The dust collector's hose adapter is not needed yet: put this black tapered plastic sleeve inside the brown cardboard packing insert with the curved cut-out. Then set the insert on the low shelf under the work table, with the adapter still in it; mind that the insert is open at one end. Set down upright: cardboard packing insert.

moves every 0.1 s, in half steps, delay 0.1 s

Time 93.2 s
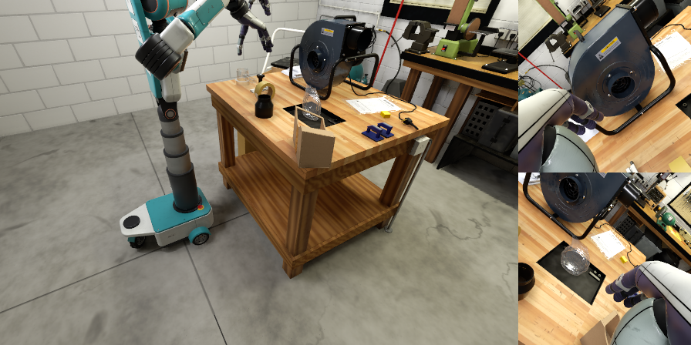C539 R494560519497600500586503550093t515490622i521603619m504605623r487605619l472601598e427551446 L496540619503600495413500450093t515510622i521397619m504395623r487394619l472399598e418525659

hold
R498494500e498492500 L498492500
R498478500e494476500 L498478500e498480498
R498462500e494460500 L498462498e498466496
R498452500e496452500 L498452498e498458494
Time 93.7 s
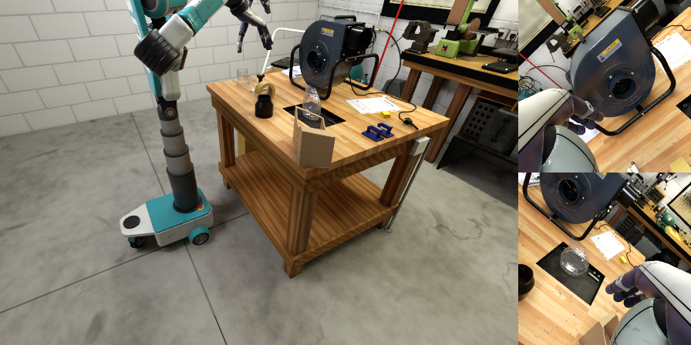C539 R494555519497600500586503550093t515490622i521603619m504605623r487605619l472601598e427546446 L496536619503600495413500450093t515510622i521397619m504395623r487394619l472399598e418521659

R500452500e500452500 L498452500e496458494
R500458500e500458500 L500460502e498462496
R500468500e498462498 L502470502e498466500
R500482500e494470498 L502484500e500476504
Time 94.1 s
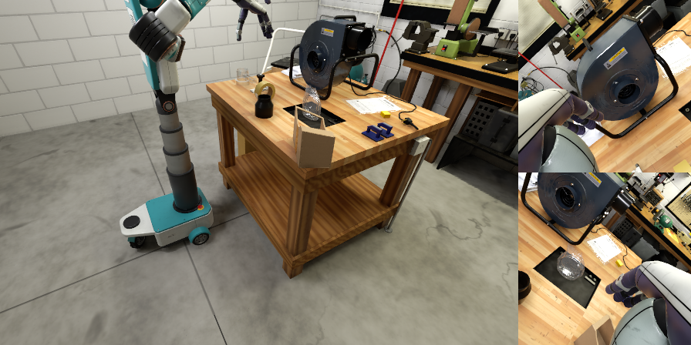C539 R494546519497600500586503550093t515490622i521603619m504605623r487605619l472601598e427537446 L496527619503600495413500450093t515510622i521397619m504395623r487394619l472399598e418513658

hold
hold
hold
R500498500 L498496500
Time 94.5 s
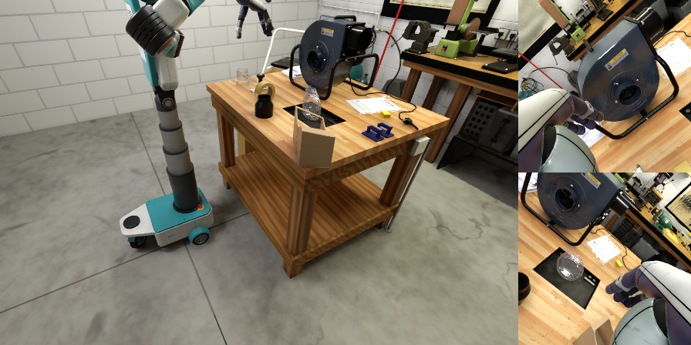C539 R494545519497600500586503550093t515490622i521603619m504605623r487605619l472601598e426535445 L497526619503600495413500450093t515510622i521397619m504395623r487394619l472398598e418512658

hold
R500500502
R506506506498496500500
R513514514496492500500
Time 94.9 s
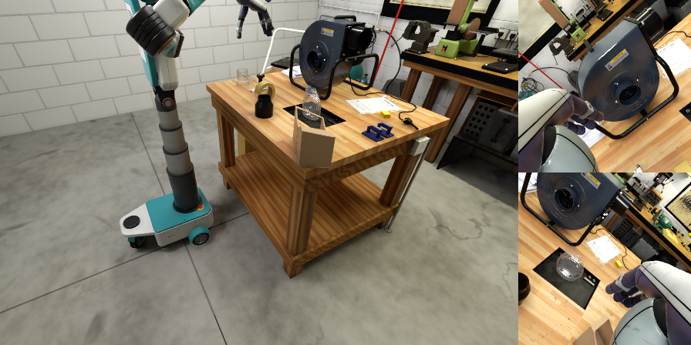C539 R495546519497600500586503551093t515490622i521603619m504605623r487605619l472601598e427535446 L496526619503600495413500450093t515510622i521397619m504395623r487394619l472398598e418511658

R523524525494490500500e544512508
R529536535494486500500e558520512
R532546543492480500500e568528514
R536556551492478500500e577536521
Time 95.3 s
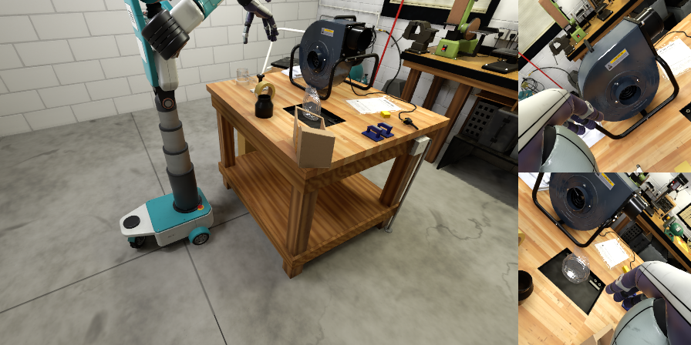C539 R501555528497600493578506562093t515490622i521603619m504605623r487605619l472601598e439539448 L496526619503600495413500450093t515510622i521397619m504395623r487394619l472398598e417511658

R536566561494476500500
R532574569494474500500
R527580573496474500500
R521586575498474500500
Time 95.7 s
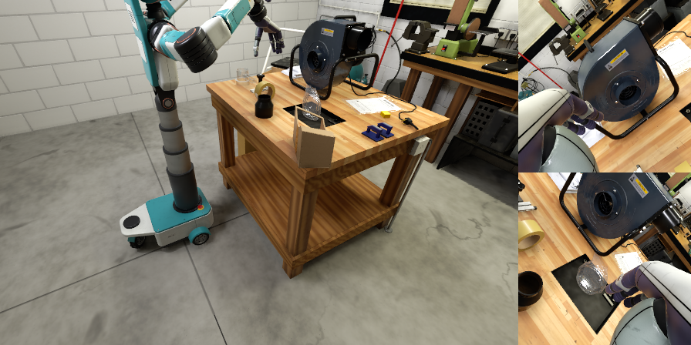C539 R507570541498599489567509574093t515490622i521603619m504605623r487605619l472602598e457552455 L497526619503600495413500450093t515510622i521397619m504395623r487394619l472398598e417511658

R513588577502476500500e560588546
R505588578504478500500e552596550
R499586574504480500500e538596549
R493578570506482500500e526588549
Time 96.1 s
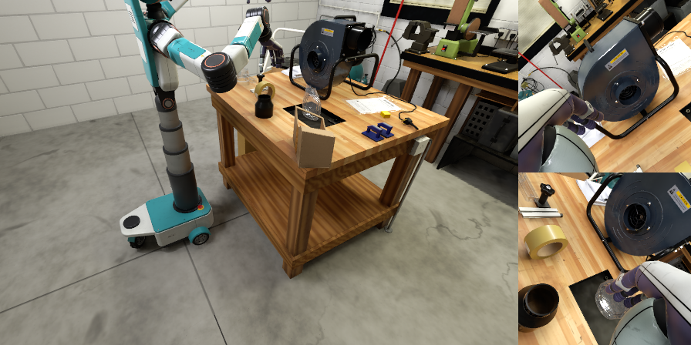C539 R508592560499600491551508586093t515490622i521603619m504605623r487605619l472602598e469572466 L497526619503600495413500450093t515510622i521397619m504395623r487394619l472398598e417512658

R486574562508486502500e512588544
R484566553508488502500e503582540
R484554545506490502500e499570536
R485544537506494500500e493560530
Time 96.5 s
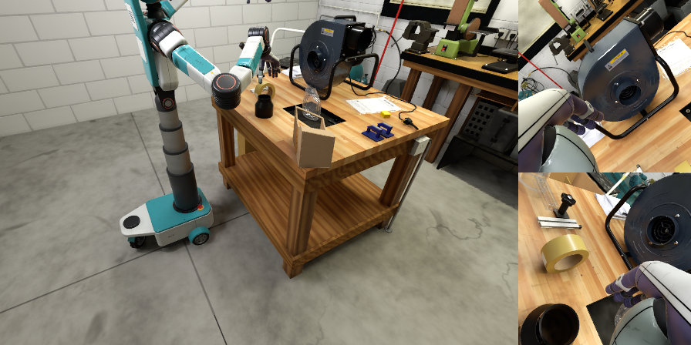C539 R505604570498600496544505590093t515490622i521603619m504605623r487605619l472602598e471590476 L497526619503600495413500450093t515510622i521397619m504395623r487394619l472398598e417511658

R487532528504496500500e493544524
R489520518504498500500e494526514
R494510508e496514508
R498502502e500504502
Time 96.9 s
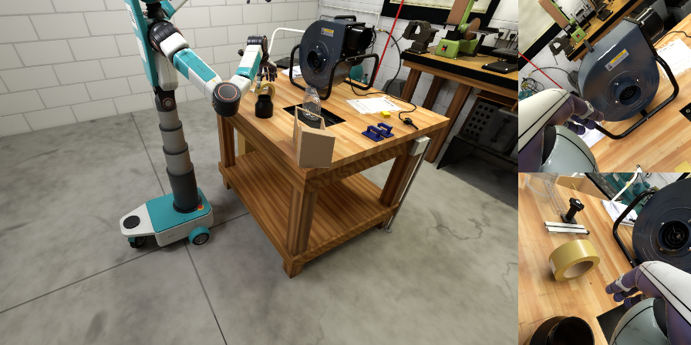C539 R503610574498600499542502591093t515490622i521603619m504605623r487605619l472602598e469597479 L496526619503600495413500450093t515510622i521397619m504395623r487394619l472398598e417511658

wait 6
R498498500
hold
hold
R500520500
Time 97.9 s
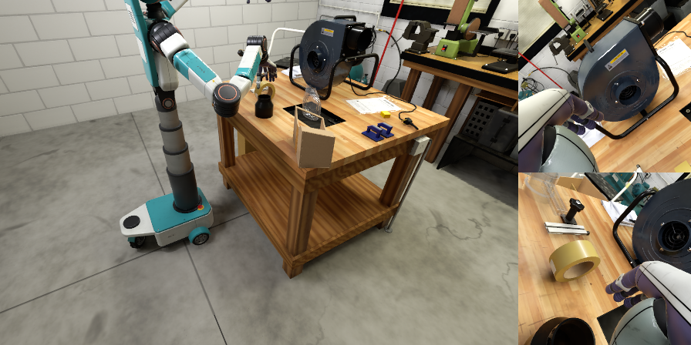C539 R503609575498600499542502591093t515490622i521603619m504605623r487605619l472602598e470597479 L496526619503600495413500450093t515510622i521397619m504395623r487394619l472398598e417512658

R498544502t500501500i500499500m500499500r500499500l500499500
R498554502t500505501i500498501
R500554502t500501500i500499500m500499500
R500552502t500504500i500497501m500496500r500496500l500498502
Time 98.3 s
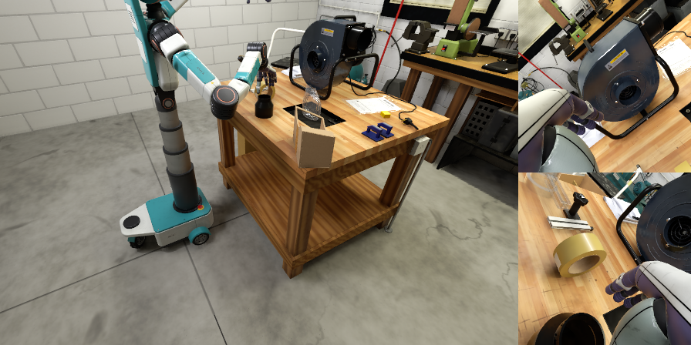C539 R503619575498600499542502591093t515493622i521602619m504604623r487604620l472600599e466600478 L496526619503600495413500450093t515510622i521397619m504395623r487394619l472398598e418512658

R500546500t500503499i500497501m500495500r500495500
R500534500500500500500t500504500i500497501m500495500
R498526500t500503500i500497501m500496500r500496500l500499501
R500514500t500503500i500499500m500499500r500498500l500498501
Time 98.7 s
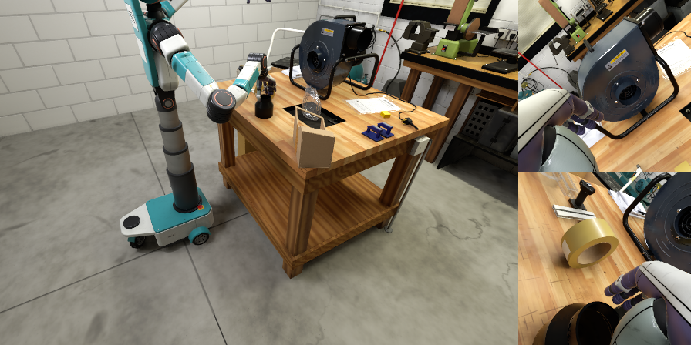C539 R503629575497600499542502591088t515497622i521599621m504599623r488599620l472598600e463603477 L496526619503600495413500450093t515510622i521397619m504395623r487394619l472398598e417512658

Rt500512501i500495501m500497500l500498501
Rt500501500i500501500m500499500
Rt500507501i500497501m500497500r500496500l500497502
Rt500498499i500489502m500499500r500499500l500501500
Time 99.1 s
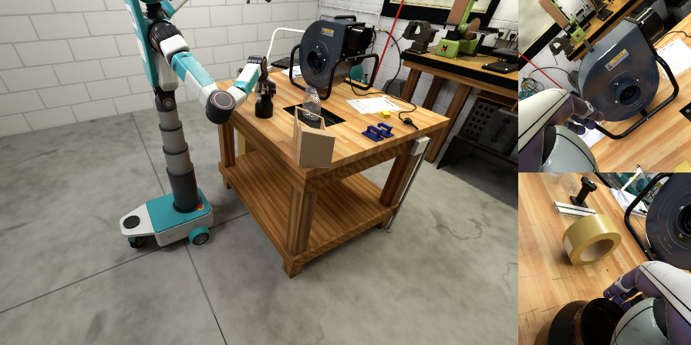C539 R503629575497600499542502591080t515502623i521597621m504597623r488598620l472597601e463603477 L496526619503600495413500450093t515510622i521397619m504395623r487394619l472398598e417512658

Rt500502499i500497501m500495500r500497500l500499501
Rt500501499i500497501m500495500r500496500l501497501
Rt500503500i500498500m500495500
Rt500503500m500495500r500496500
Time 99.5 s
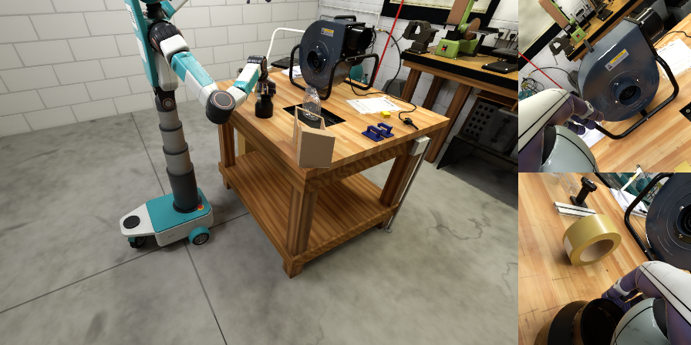C539 R503629575497600499542502591073t515504622i521591622m504592623r488593620l472594602e463603477 L496526619503600495413500450093t515510622i521397619m504395623r487394619l472399598e417512658

Rt500503500i500496500m500495500r500496500
Ri500494500m500495500r500496500l500501500
Rt500502500i500492500m500495500r500496500
Rt500498500i500497500m500495500r500496500
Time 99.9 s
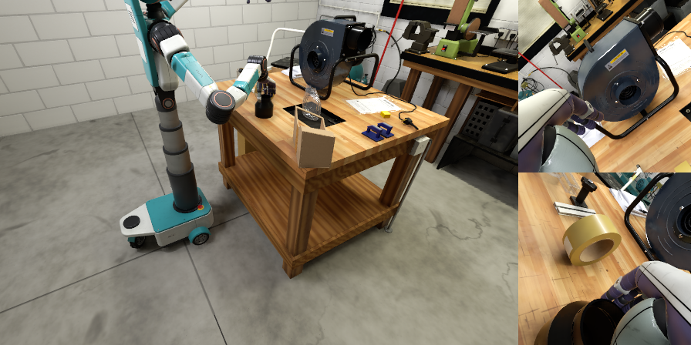C539 R503629575497600499542502591065t515507622i521585623m504587623r488588620l472593603e463603477 L496526619503600495413500450093t515510622i521397619m504395623r487394619l472398598e417512658

Rt500504500i500495500m500499500r500495500l500497501
Rt501522498i500488500m500496499r500493500l500494502
Rt502538493i499480499m500492499r500494500l500491503
Rt503543489i499475497m500488498l500491503
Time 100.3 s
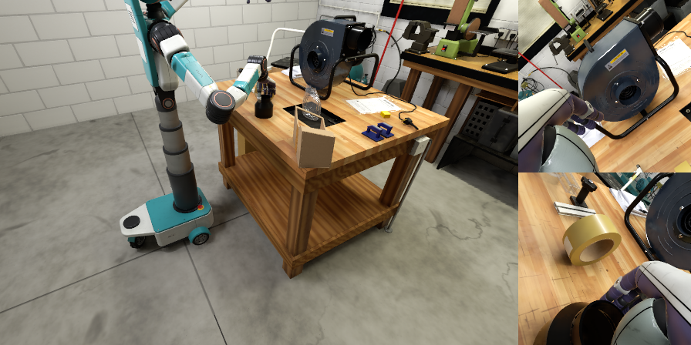C539 R503629575497600499542503591062t515508622i522583623m504585623r488582620l472589604e463603477 L496526619503600495413500450093t515510622i521397619m504395623r487394619l472398598e417512658

Ri499474497m500487498r500498500l500493502
R498496500t503541488i499472496m501485497r500494499l500494501
R498480500
R498456500r500494499
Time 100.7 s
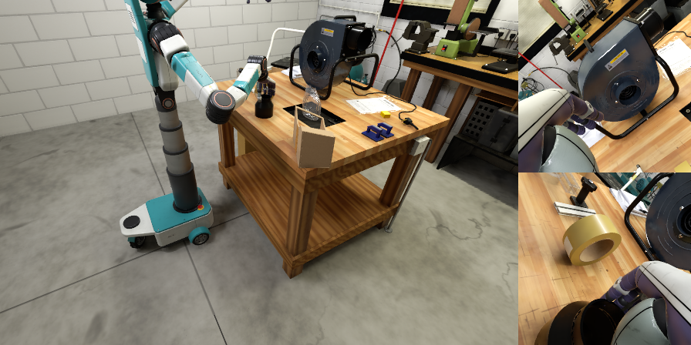C539 R503629575497600498542503591060t516510623i521583623m504586623r487580619l472580607e464603477 L497526619503600495413500450093t515510622i521397619m504395623r487394619l472398598e418512658

R498430500
R498410500
R500400500
R500396500
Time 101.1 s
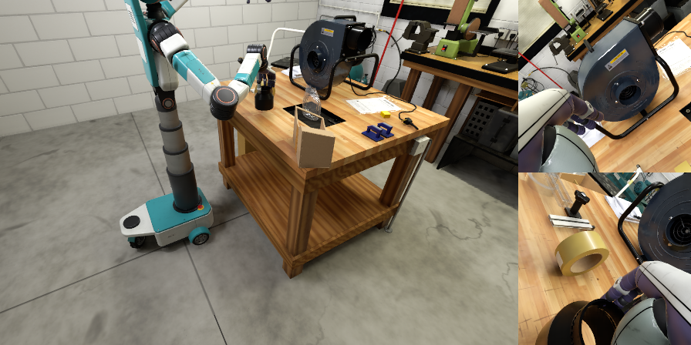C539 R503610575498600499543502590060t517510623i521583623m504585623r487579619l472579607e470597479 L496526619503600495413500450093t515510622i521397619m504395623r487394619l472398598e417512658

R502394494
R509398482t500541486i499472496
R521414461500502500500
R532432437e499464476
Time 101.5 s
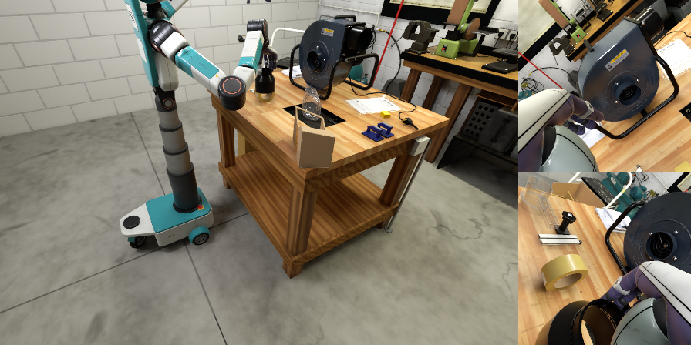C539 R504590572498600499542502590060t517510623i521583623m504585623r487579619l472579607e476588481 L496526619503600495413500450093t515510622i521397619m504395623r487394619l472398598e418512658

R541460419500504500500e480472457
R547484410
R549496408500504500500
R549498408500506500500
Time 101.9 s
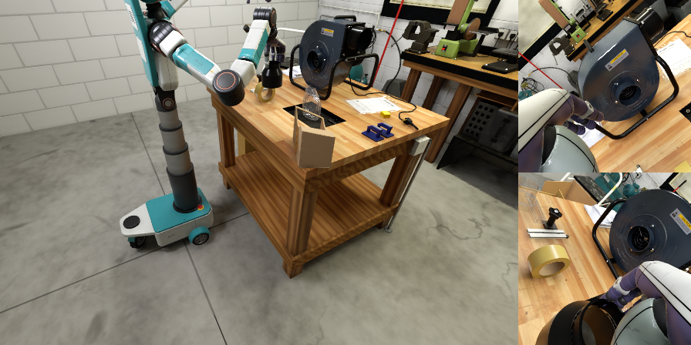C539 R514583554497600499545502589060t516510623i521583623m504586623r487579619l472579607e470582470 L496526619503600495413500450093t515510622i521397619m504395623r487394619l472398598e417512658

R549500408e471488467
R549500408498504500500e479496479
R549500408498506500500
R549502408
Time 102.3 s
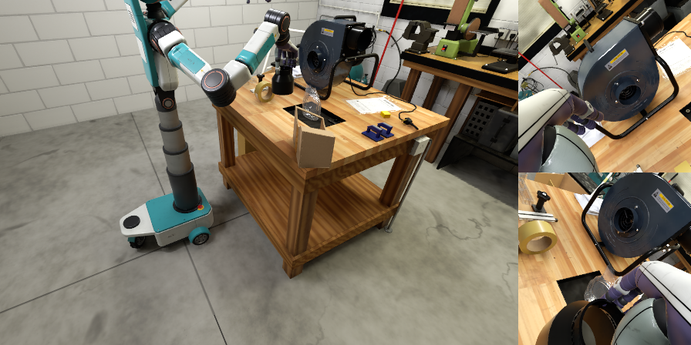C539 R527583531497600499549502587060t516510623i522583623m504586623r487579619l472579607e464580464 L497526619503600495413500450093t515510622i521397619m504395623r487394619l472398598e417511658

R549502408498504500500t499541486m501485498r501495500
R549500408498506500500
R549498408
R547500410498504500500
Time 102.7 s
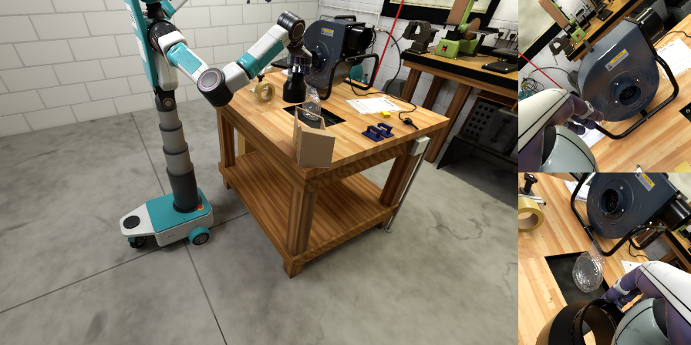C539 R536583514497600500551502586060t514510623i522583623m504586623r487580620l472579607e463578463 L497526619503600495413500450093t515510622i521397619m504395623r487394619l472398598e417511658

R547502410498504500500
R545502412498504500500
R539500425498504500500
R528498447498504498500
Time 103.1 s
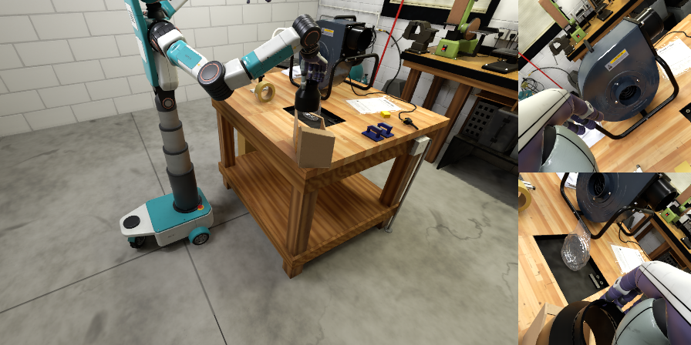C539 R547584494496600499553503585060t514511623i522583623m504586623r487581620l472579607e466571463 L497526619503600495413500450093t515510622i521397619m504395623r487394619l472398598e417511658

R515500473
R504500492
Rt503540487
hold
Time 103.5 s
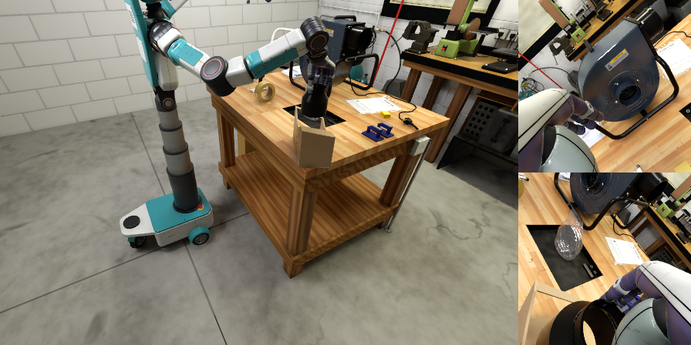C539 R550584489497600499554503584060t514511623i522583623m504586623r487581620l472579607e467570464 L497526619503600495413500450093t515510622i521397619m504395623r487394619l472398598e417511658

R500502500
R510520498
R518544499
R514562501
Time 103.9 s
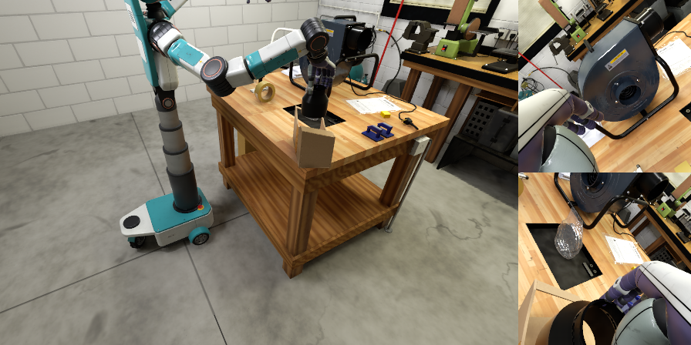C539 R551587488497600499554503584060t515510623i522583623m504586623r487580620l472579607e468572465 L496526619503600495413500450093t515510622i521397619m504395623r487394619l472398598e417511658

R504570498
R498572498
R496570498
R498572500
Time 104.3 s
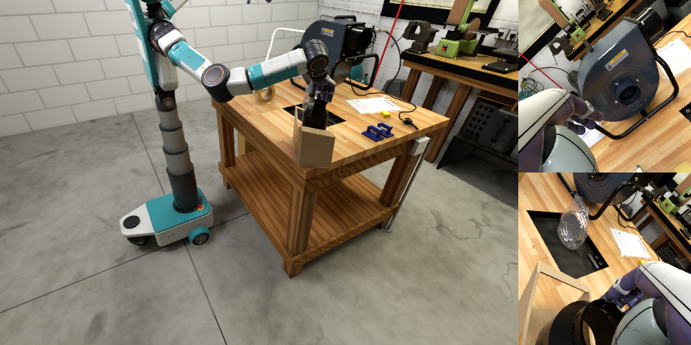C539 R552603488497600499555503584060t515510623i522583623m504586623r487580620l472579607e465579465 L496526619503600495413500450093t515510622i521397619m504395623r487394619l472398598e417511658

R502574502 L502500502
R502570504
R502564502 L498500500
R502554500
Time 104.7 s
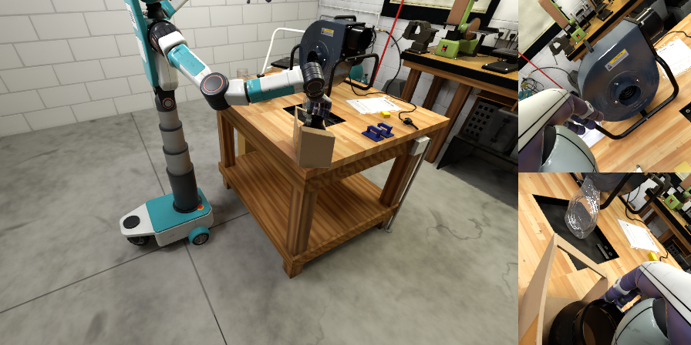C539 R553619488497600499554503584060t515510623i522583623m504586623r487580620l472579607e464586467 L497526619503600495413500450093t515510622i521397619m504395623r487394619l472398598e418511658

R502544498
R500530496
R498518498t501533492i498479498m500488499r501495500l501499501
Rt500511499i499493500m500496500r500498500l500500501
